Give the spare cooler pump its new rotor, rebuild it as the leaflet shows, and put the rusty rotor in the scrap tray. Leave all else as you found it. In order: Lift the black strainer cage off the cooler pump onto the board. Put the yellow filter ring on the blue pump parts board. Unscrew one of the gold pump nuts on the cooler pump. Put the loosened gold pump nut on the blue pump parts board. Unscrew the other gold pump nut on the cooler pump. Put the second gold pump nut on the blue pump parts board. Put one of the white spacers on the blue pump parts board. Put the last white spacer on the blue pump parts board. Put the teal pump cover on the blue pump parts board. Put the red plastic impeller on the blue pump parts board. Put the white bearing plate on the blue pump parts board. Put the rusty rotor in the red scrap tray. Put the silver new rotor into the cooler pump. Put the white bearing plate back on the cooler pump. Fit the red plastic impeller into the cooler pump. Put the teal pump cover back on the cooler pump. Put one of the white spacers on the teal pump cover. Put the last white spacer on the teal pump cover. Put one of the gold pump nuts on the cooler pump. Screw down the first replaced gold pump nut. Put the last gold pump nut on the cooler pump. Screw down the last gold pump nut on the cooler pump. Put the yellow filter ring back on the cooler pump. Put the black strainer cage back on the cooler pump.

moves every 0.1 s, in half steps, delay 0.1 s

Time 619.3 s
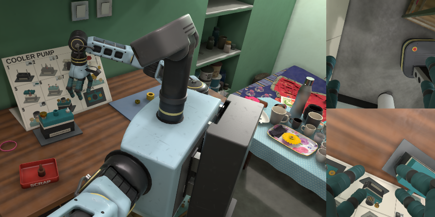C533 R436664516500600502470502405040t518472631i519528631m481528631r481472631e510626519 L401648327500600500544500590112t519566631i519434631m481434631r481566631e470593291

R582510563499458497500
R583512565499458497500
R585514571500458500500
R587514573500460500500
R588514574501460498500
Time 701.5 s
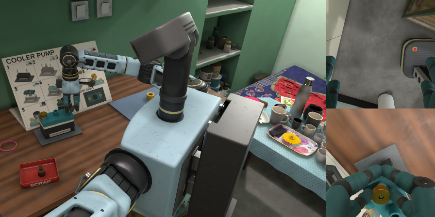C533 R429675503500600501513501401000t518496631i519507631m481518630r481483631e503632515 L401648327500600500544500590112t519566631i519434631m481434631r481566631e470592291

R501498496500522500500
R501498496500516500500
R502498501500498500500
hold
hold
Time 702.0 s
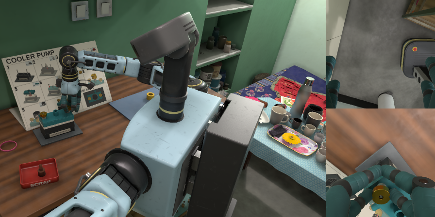C533 R429675502500600501497501400000t518496631i519507631m481518630r481483631e503632514 L401648327500600500544500590112t519566631i519434631m481434631r481566631e470592291

hold
hold
R504498499500502500500
R504498499500504500500
R503498499500508500500
R503498499499512502500
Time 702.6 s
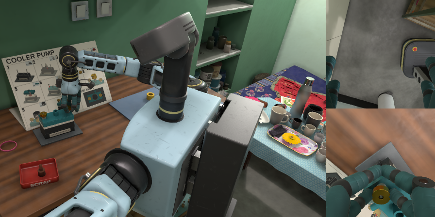C533 R429675502501600501500501400000t518496631i519507631m481518630r481483631e503632514 L401648327500600500544500590112t519566631i519434631m481434631r481566631e470592291

R503498497499514502500
R503500497499514502500
R503500497500514500500
R503498499500514500500
R503498499500510500500
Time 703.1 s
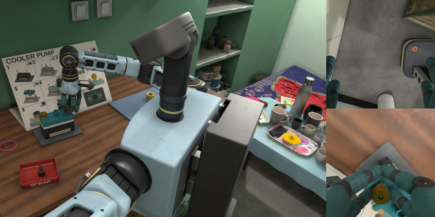C533 R429675502500600501491501400000t518496631i519507631m481518630r481483631e503632514 L401648327500600500544500590112t519566631i519434631m481434631r481566631e470592291

R503498499500508500500
R503498499500506500500
R503498499500506500500
hold
R503498499500504500500
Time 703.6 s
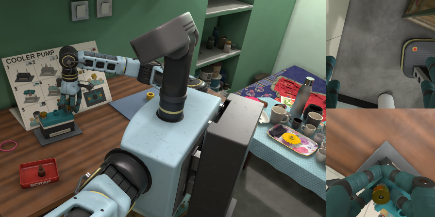C533 R429675501501600501485501401000t518496631i519507631m481518630r481483631e503632514 L401648327500600500544500590112t519566631i519434631m481434631r481566631e470592291

R503498499500506500500
hold
R503498499499506502500
R503498499499506502500
hold
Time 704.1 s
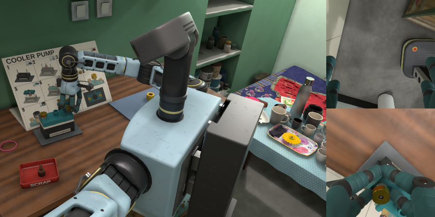C533 R429675501501600501482501402000t518496631i519507631m481518630r481483631e503632514 L401648327500600500544500590112t519566631i519434631m481434631r481566631e470592291

R503498499500506500500
R503498499500508500500
R502498501500500500500
hold
hold
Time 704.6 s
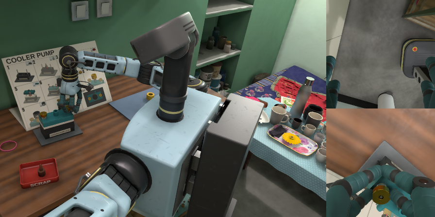C533 R429675501500600501479501402000t518496631i519507631m481518630r481483631e503633514 L401648327500600500544500590112t519566631i519434631m481434631r481566631e470592291

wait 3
Rt500506496i500487493m500487495r500513495
Rt500491500i500504499m500498499r500502499
Rt500479500i500518500m500508500r500491500
Rt500478501i500522501m500510501r500489501
Ri500518501m500510501r500489501
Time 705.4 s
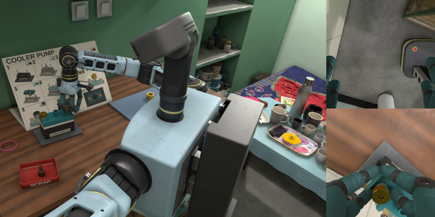C533 R429675501500600501481501402000t518492630i519507630m481519630r481482631e503633514 L401648327500600500544500590112t519566631i519434631m481434631r481566631e470592291

Rm500506500r500494500
Rm500502500r500498500
hold
R503496499
R503492499
R503482499
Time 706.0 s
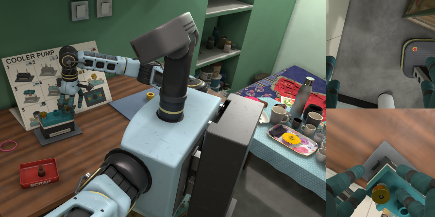C533 R429675501500600501480501402040t518472631i519528631m481528631r481472631e503632514 L401648327500600500544500590112t519566631i519434631m481434631r481566631e470592291

R504472501
R504460501
R504452501
R502460501
R502478501
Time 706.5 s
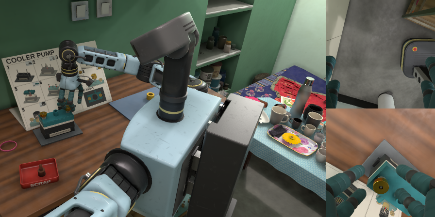C533 R429668501500600501480501402040t518472631i519528631m481528631r481472631e502630514 L401648327500600500544500590112t519566631i519434631m481434631r481566631e470592291

hold
hold
hold
R516500514500494500500t500491500i500509500m500509500r500491500
R531500532500488500500
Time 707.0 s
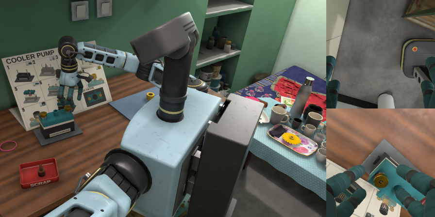C533 R429665501500600501481501402040t518472631i519528631m481529631r481471631e501629514 L401648327500600500544500590112t519566631i519434631m481434631r481566631e470592291

R553500555500480500500
R570500571500474500500
R586500586500468500500
R596500595500464500500
R600500601500464500500
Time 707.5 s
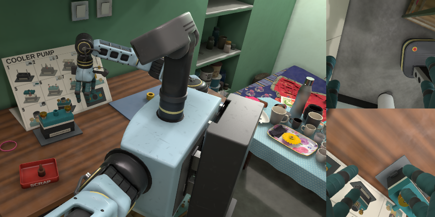C533 R440665513500600501496501400057t518464631i519536631m481537631r481463631e514629520 L401648327500600500544500590112t519566631i519434631m481434631r481566631e470592291

R602500602501464498500
R602504602501464498500
R602506602501464498500
R603510604501466498500
R604512602501468498500
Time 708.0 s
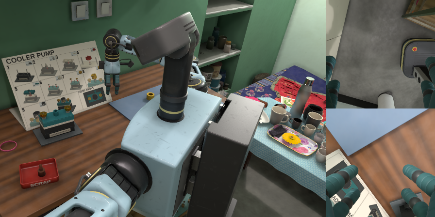C533 R465666538499600501527501404057t518463631i519537631m481537631r481463631e537627525 L401648327500600500544500590112t519566631i519434631m481434631r481566631e469592291

R602514602501468498500
R603516600501468498500
R601516599501468498500
R601516597502470501500
R593518590502468501500
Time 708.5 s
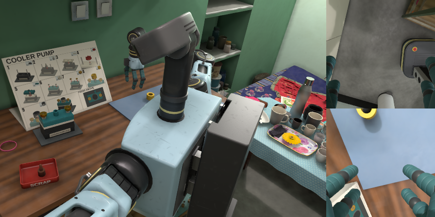C533 R487670561500600500550500413057t518463631i519537631m481537631r481463631e553624524 L401648327500600500544500590112t519566631i519434631m481434631r481566631e469592291

R585524583502468501500
R569544569503474499500
R553562553
R533568533
R518560515
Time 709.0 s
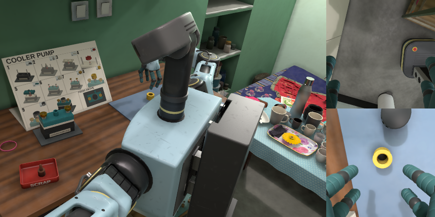C533 R504679577500600500565500424057t518463631i519537631m481537631r481463631e558624523 L401648327500600500544500590112t519566631i519434631m481434631r481566631e469593291

R507538505
hold
hold
hold
hold
hold
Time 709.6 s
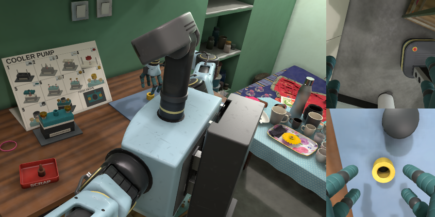C533 R505686578500600501565501424057t518463631i519537631m481537631r481463631e558625523 L401648327500600500544500590112t519566631i519434631m481434631r481566631e469592291

R499500496
hold
R499498496
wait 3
R503504499
R504512499
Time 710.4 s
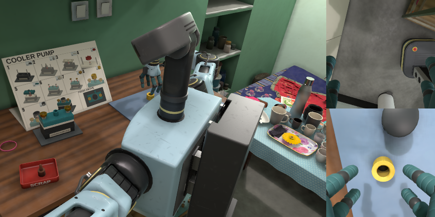C533 R505686578500600501565501424057t518463631i519537631m481537631r481463631e558625523 L401648327500600500544500590112t519566631i519434631m481434631r481566631e469592291

R507522498
R508528496
R508532496
R505532498
R503528497
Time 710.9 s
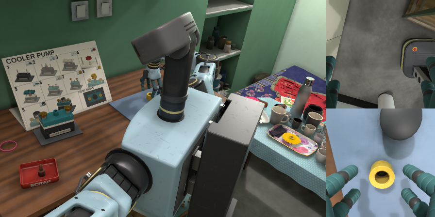C533 R506691578500600501565501424057t518463631i519537631m481537631r481463631e558625523 L401648327500600500544500590112t519566631i519434631m481434631r481566631e469592291

R501520498
R501512498
hold
R503500499
hold
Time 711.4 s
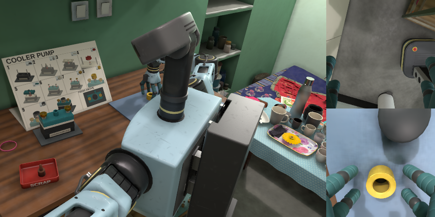C533 R506695578500600501565501424057t518463631i519537631m481537631r481463631e558626523 L401648327500600500544500590112t519566631i519434631m481434631r481566631e469592291

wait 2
R501500498
R501502498
R501504498
R503506499
R503506499
R503506499
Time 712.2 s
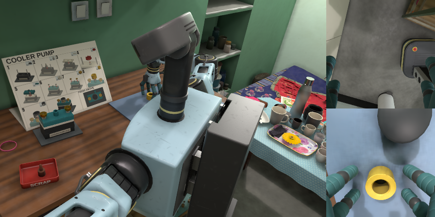C533 R506696578500600501565501424057t518463631i519537631m481537631r481463631e558626523 L401648327500600500544500590112t519566631i519434631m481434631r481566631e469592291

hold
hold
hold
Rt500505500i500495500m500495500r500505500
hold
Rt500505500i500495500m500495500r500505500
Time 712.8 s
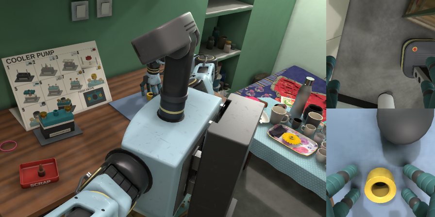C533 R506697578500600501565501424056t518464631i519536631m481537631r481463631e558627523 L401648327500600500544500590112t519566631i519434631m481434631r481566631e469592291

Rt500505500i500495500m500495500r500505500
Rt500505500i500495500m500495500r500505500
Rt500505500i500495500m500495500r500505500
Rt500506500i500495500m500495500r500505500
Rt500506500i500495500m500495500r500505500
